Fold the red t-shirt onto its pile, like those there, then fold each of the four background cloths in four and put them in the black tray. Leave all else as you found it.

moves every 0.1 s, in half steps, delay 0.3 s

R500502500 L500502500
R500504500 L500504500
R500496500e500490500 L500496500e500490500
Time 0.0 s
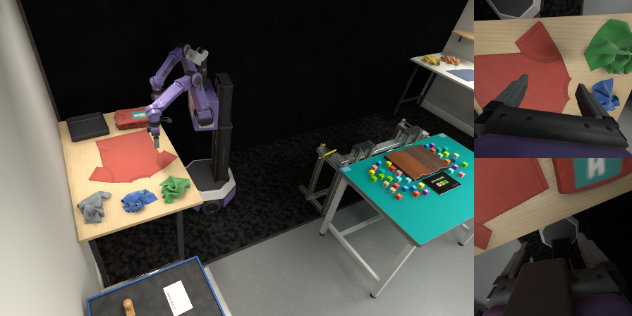C541 R387818724500600500475500597094e421733797 L402806626502600499524498403094e452732691

R500486500e500478500 L500486500e500478500
R500472500e500466500 L500472500e500466500
R500462502e500458500 L500462500e500458500
R500452500e502452502 L500452500e502452500
R500446500e502448502 L500444500e504448502
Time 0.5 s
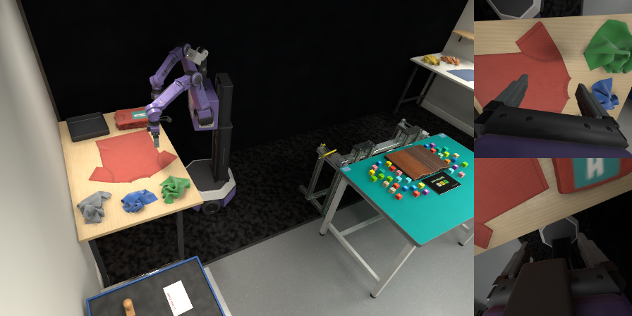C541 R387815724500600500475500597094e421730797 L402804626502600499524498403094e452729691

R500446500e502448502 L502446502e502448502
R502450500e500448502 L502450502e502448502
R500454500e500448500 L500454500e500448500
R500454500e500448500 L500454500e500448500
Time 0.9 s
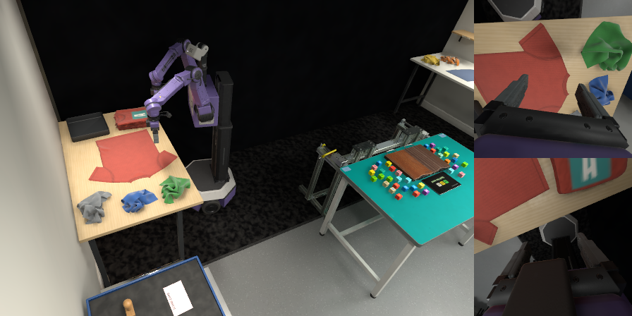C541 R387806724500600500475500597094e421721798 L402794626502600499524498403094e452721691

R500458500e500448500 L500458500e498448500
R500456500e500448500 L500456500e500448500
R500454502e500448500 L500454500e500448500
R500454502e500448500 L500454500e500448500
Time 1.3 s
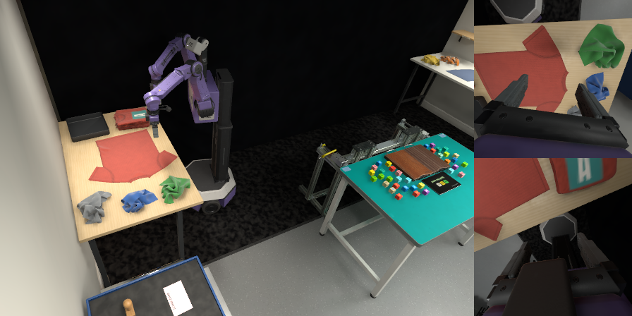C541 R387796724500600500475500597094e421712798 L402785626502600499524498403094e452711691

R500454500e500448500 L500454500e500448500
R500454500e500448500 L500454500e500448500
R500452500e500448500 L500452500e500448500
R500454500e500448500 L500454500e500448500
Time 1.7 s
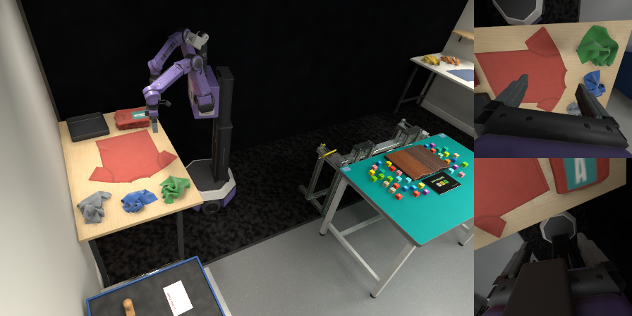C541 R387787724500600500475500597094e421703798 L402776626502600499524498403094e452702691

R500454500e500448500 L500454500e500448500
R500456500e500448500 L500456500e500448500
R500456500e500448500 L500456500e500448500
R500456500e500448500 L500456500e500448500
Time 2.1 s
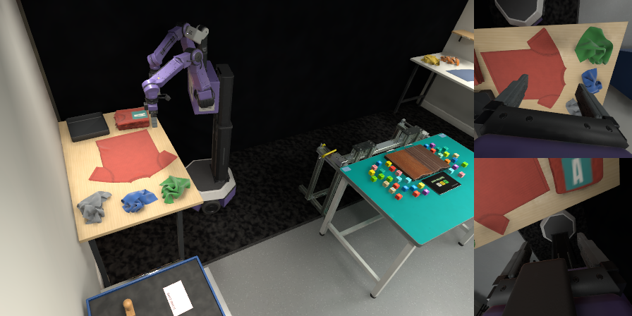C541 R387778724500600500475500597094e421694798 L402766626502600499524498403094e452693691

R500456500e500448500 L500456500e500448500
R500454500e500448500 L500454502e500448500
R502456502e500448500 L500456502e500448500
R502462502e498448498 L500462500e498448500
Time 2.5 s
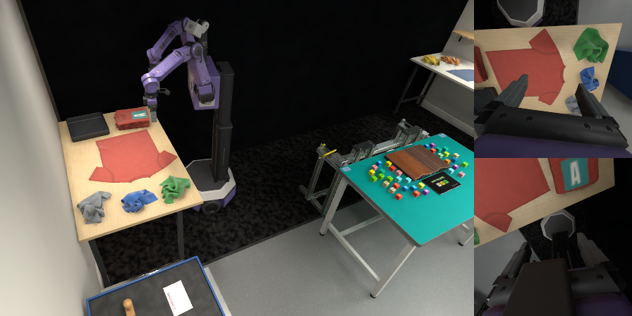C541 R387769724500600500475500597094e421684798 L402757626502600499524498403094e452684691

R500474500e498456498 L500472500e496456500
R500486500e498472498 L500486500e498472500
hold
hold
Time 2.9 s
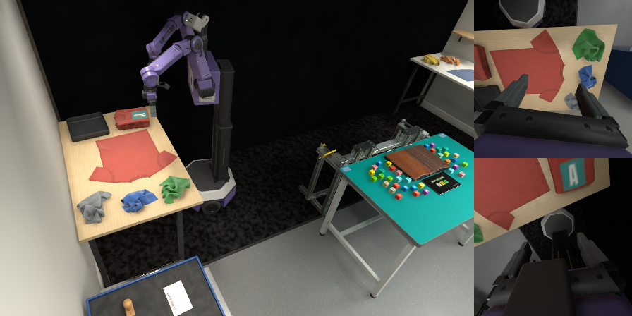C541 R388761724500600500475500597094e421675798 L402749626502600499524498403094e452675691

hold
hold
B500500502
B500500507
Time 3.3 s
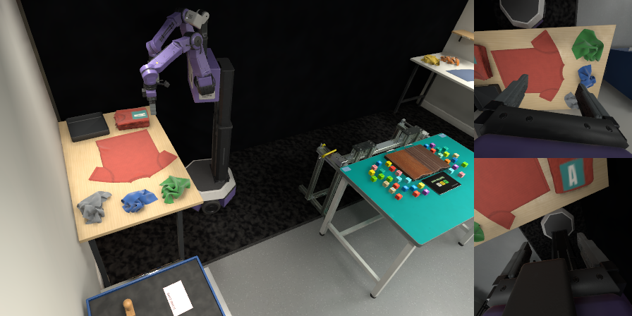C541 R387759724500600500475500597094e421674797 L402747626502600499524498403094e452674691

B501500515
B502500524
L502506498 B503500533
B503500541
R500506498 B503500548
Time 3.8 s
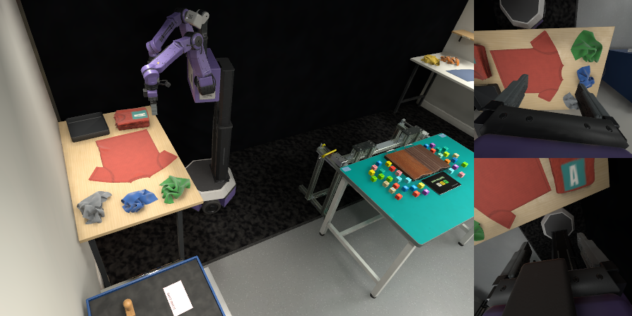C541 R388759722500600500472500596094e419674795 L405747624502600499527498404094e454674690

L504504498 B504500554
R502504498 B505500560
B505500566
B505500572
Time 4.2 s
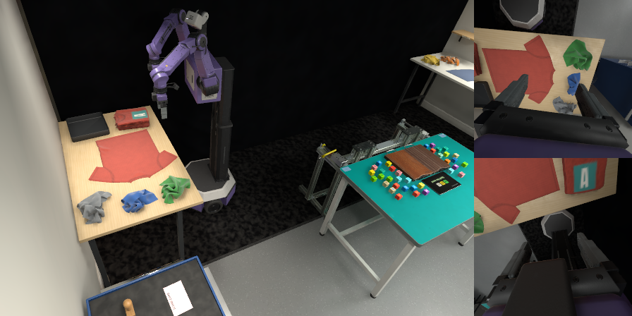C541 R392759710500600500460500592094e412674787 L422747616502600499539498408094e462674687

B505500576
R502506500 L502506500 B506500579
B506500581
B506501583
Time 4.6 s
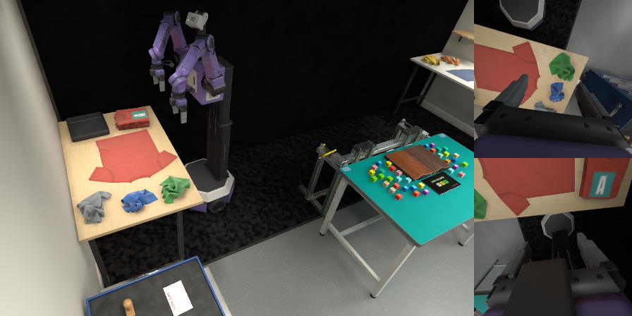C541 R401759694500600500442500582094e405674773 L449747608502600499557498418094e474674686

B506501583
B506501583
B506501581
B506501579
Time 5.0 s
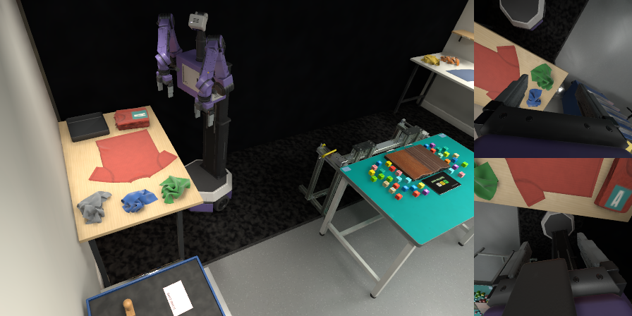C541 R415759678500600500424500565094e400674755 L484747606502600500575498434094e489674688

B506500576
B505500573
B505500568
B505500563
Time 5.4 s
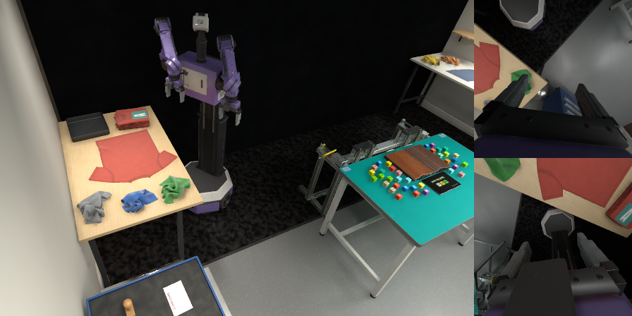C541 R433759665500600500411500545094e400674737 L517747612502600500589498454094e502674693

B504500557
B503500550
B503500542
B503500534
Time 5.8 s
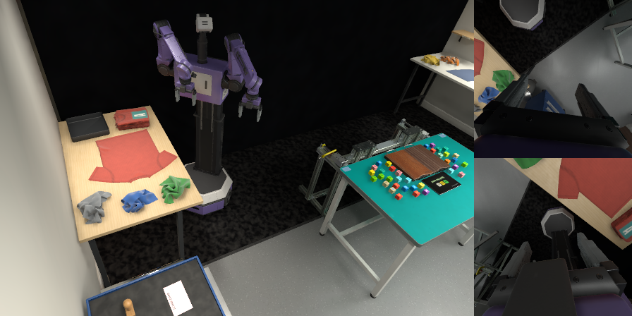C541 R450759659500600500404500526094e403674723 L543747623502600501596498473094e512674699

L496506500 B502500527
R496506500 B501500518
L496506498 B501500509
B505500502
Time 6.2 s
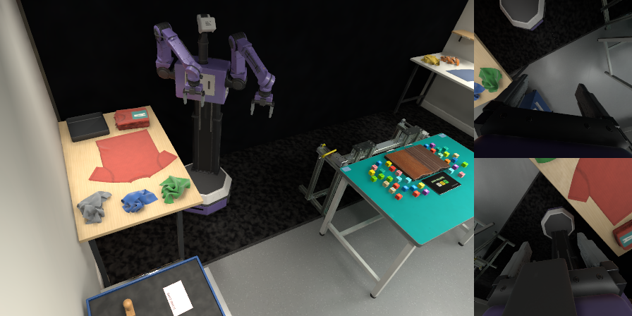C541 R461759657500600500401500514094e406674715 L557747633502600501599498485094e516674704

B517500500
L498506496 B532500499
B544500499
B550500500
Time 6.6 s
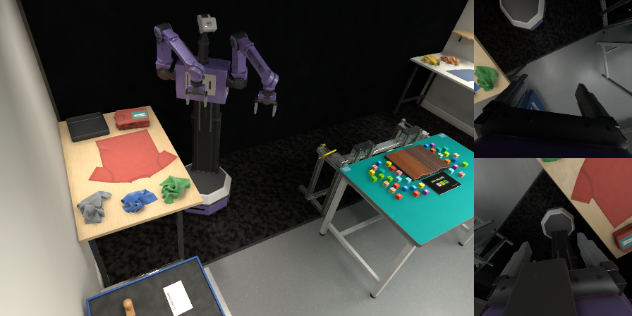C541 R463759656500600500401500512094e406674711 L559747634502600501599498487094e517674701

B547500500
B536500500
B519500500
B506500498
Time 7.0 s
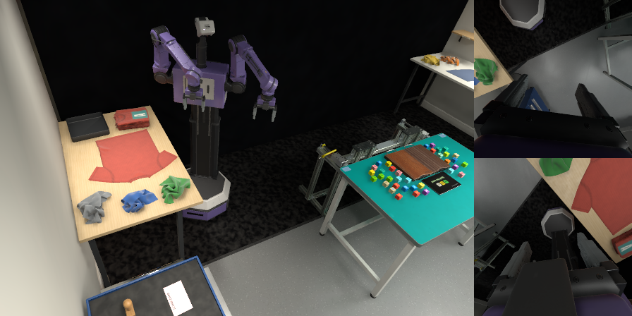C541 R460759635500600500401500512094e404674692 L557748613502600501599498487094e515674681

B500500490
B500500480
R496508496 B502500469
L495510486 B504500460
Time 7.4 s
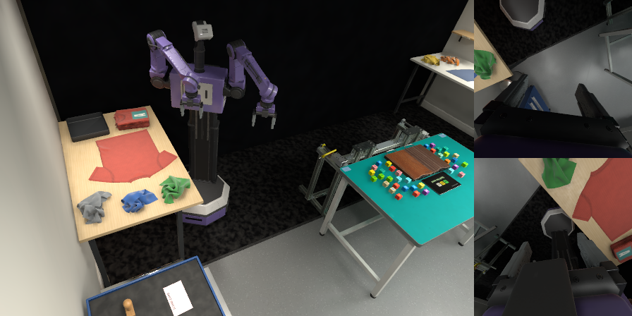C541 R459759628500600500401500513094e403674687 L556747606502600501599498487094e514674676

B505500451
B505500444
L498502506 B505500437
B505500432
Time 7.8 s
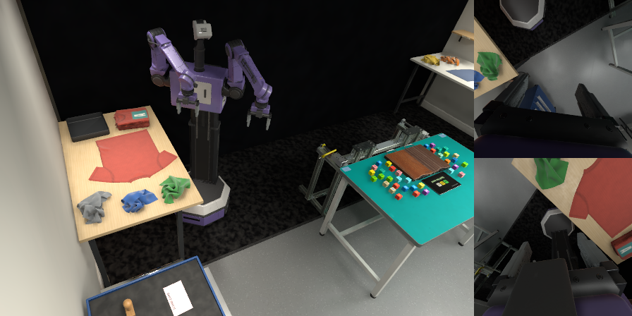C541 R450759628500600500403500522094e400674693 L544748596502600501597499477094e508674669

R498504502 B506500427
B507500423
L496508496 B507500420
L496506500 B507500419
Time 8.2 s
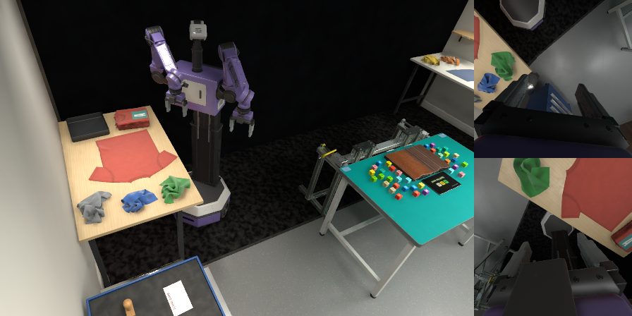C541 R433759630500600500409500541094e395674704 L518747581502600500591498459094e497674658

B507500419
B507500420
B507500422
B507500426
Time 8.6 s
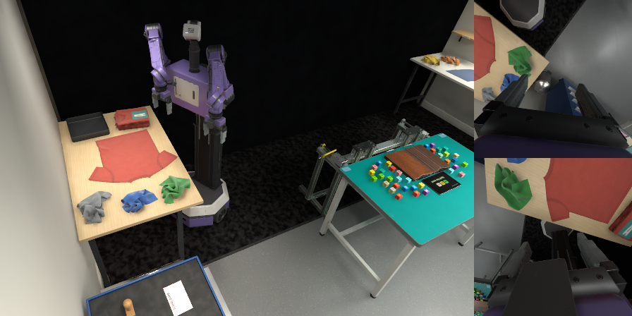C541 R411759636500600500421500561094e393674717 L482748567502600500579498438094e480674648

B506500431
B505500437
R502506502 B505500445
L504504502 B505500453
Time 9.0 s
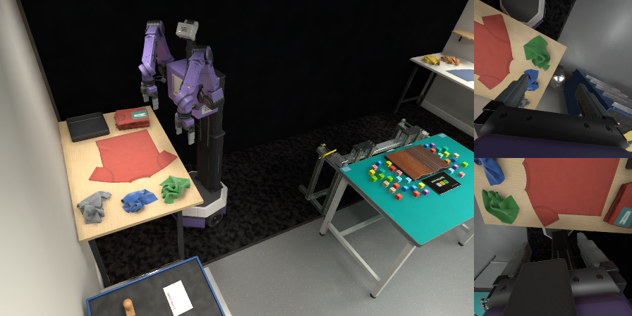C541 R393759647500600500437500578094e393674729 L447747564502600500562498422094e464674643

B504500461
L504506498 B502500471
R502506498 B501500481
B501500491
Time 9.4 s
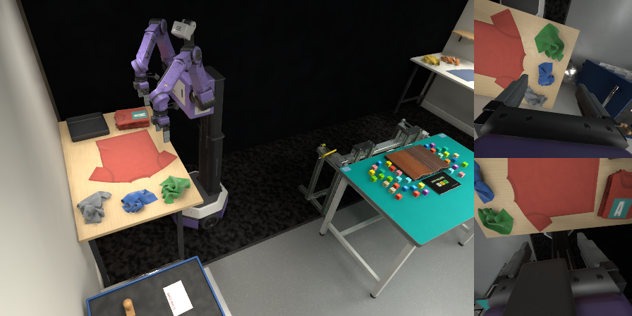C541 R382759657500600500450501587094e395674737 L422747566502600499549498413094e452674642

R504504498 L506506500
hold
R500506498
hold
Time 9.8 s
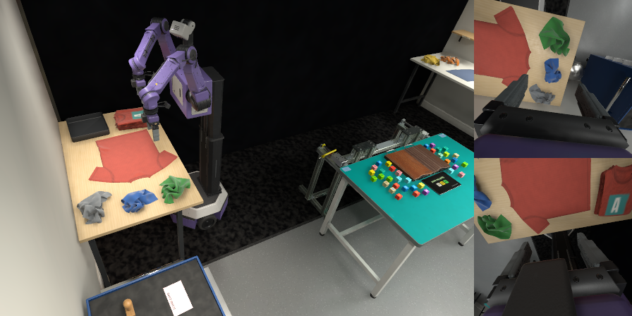C541 R379759660500600500455500589094e396674739 L415747568502600499545498411094e449674642

hold
hold
R496514510500494500460e482502509 L498516508500506500460
R489530519500490500460e459506518 L495534516500510500460
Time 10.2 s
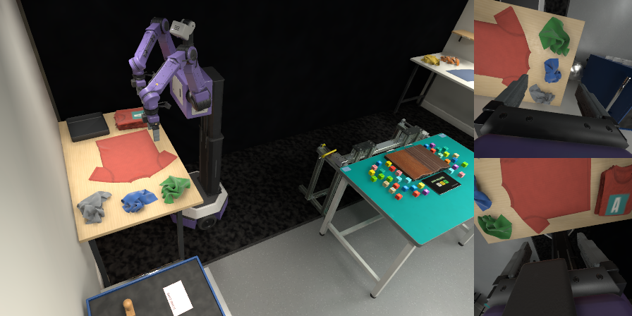C541 R379759660500600500454500589094e396674739 L415747568502600499545498411094e450674642

R480550533500482500467e433512527 L489554527500518500460e491502512
R474568543500476500500e416522532 L484570537500524500486e489502511
R467584550500470500500e412528536 L482586547500530500500
R465592556500466500500e422528532 L483596553500534500500
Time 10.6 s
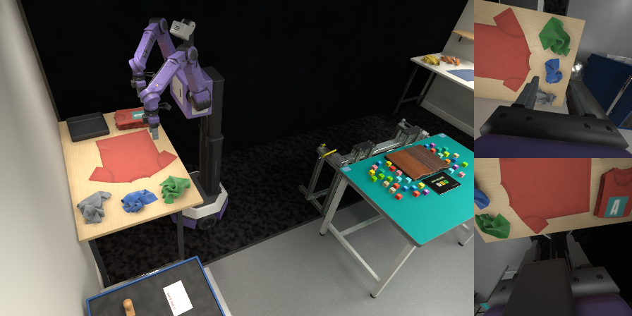C541 R378763663500600500450500586040e390675742 L415751570502600499540498408042e449674642

R467596558500464500500e436526529 L487602557500536500500
R469594561500464500500 L489602560500538500500
R471592557500464500500 L489600562500538500500
R471590553500464500500 L489596564500538500500
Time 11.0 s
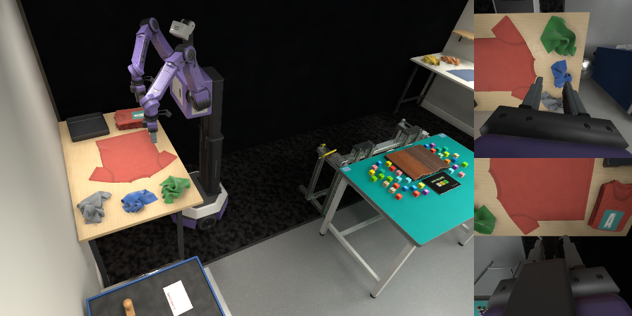C541 R372777672500600500434500575040e376680748 L412767579502600499521498402040e447674644

R473588551500462500500 L489594564500536500500
R476588549500462500500e455532512 L491592564500536502500
R478584547500462502500e457534510 L491590564500536502500
R478582545500464502500e462532506 L493588562500538502500
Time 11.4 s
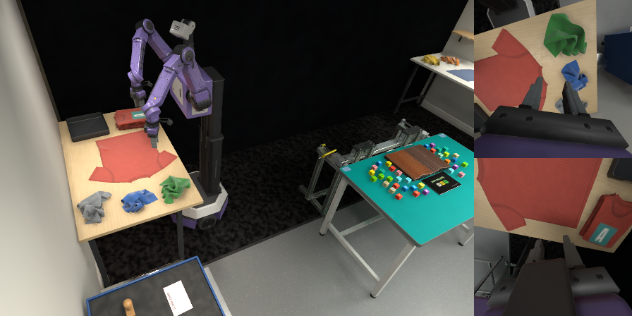C541 R368792682501600500419501558040e368685751 L410783590502600498498498400040e445675642

R480578543500464502500e470526499 L495586562500538500500
R480576539500464500500e472526495 L499582560500538500500
R480574537500462500500e470528497 L501580562500538500500
R482570537500462500500e468532500 L503578564500538500500
